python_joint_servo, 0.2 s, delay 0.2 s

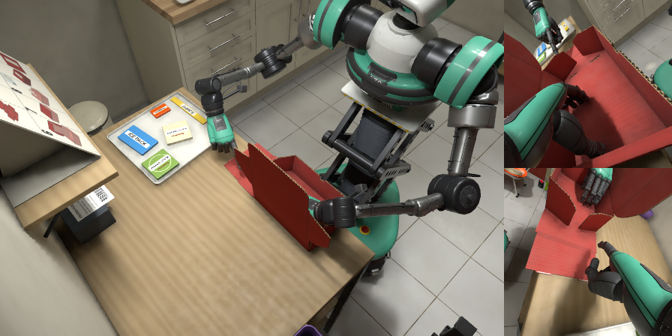R joints 28 38 -6 98 70 -91 -48, 491 -263 848, -3 -2 -100, 42 90 -3, 0, tips 31 83 87, 26 143 96, 5 40 64, -10 38 58, -21 38 54. L joints 48 28 -37 88 76 -85 -57, 505 84 837, 1 -2 -100, 3 100 -2, 83, tips 15 2 124, 21 -96 125, 4 -97 125, -12 -96 121, -28 -97 106. Torso joints 234. Base. Camera 965 363 1785, -41 -44 -80, -71 70 -3
right.servo_j([0.483, 0.656, -0.102, 1.710, 1.215, -1.582, -0.843])
right.gripper.move(0.000)
right.move_thumb(0.031, 0.083, 0.087)
right.move_index(0.026, 0.143, 0.096)
right.move_middle(0.005, 0.040, 0.064)
right.move_ring(-0.010, 0.038, 0.058)
right.move_little(-0.021, 0.038, 0.054)
left.servo_j([0.830, 0.486, -0.638, 1.529, 1.327, -1.483, -0.993])
left.gripper.move(0.083)
left.move_thumb(0.015, 0.002, 0.124)
left.move_index(0.021, -0.096, 0.125)
left.move_middle(0.004, -0.097, 0.125)
left.move_ring(-0.012, -0.096, 0.121)
left.move_little(-0.028, -0.097, 0.106)
torso.move(0.234)
base.move(0.000, 0.000, 0.000)

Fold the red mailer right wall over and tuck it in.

right.servo_j([0.437, 0.607, -0.161, 1.831, 1.103, -1.523, -0.670])
right.move_index(0.027, 0.144, 0.096)
right.move_little(-0.020, 0.037, 0.055)
left.servo_j([0.818, 0.484, -0.643, 1.511, 1.321, -1.470, -1.012])
left.move_index(0.021, -0.095, 0.125)
left.move_middle(0.004, -0.096, 0.125)
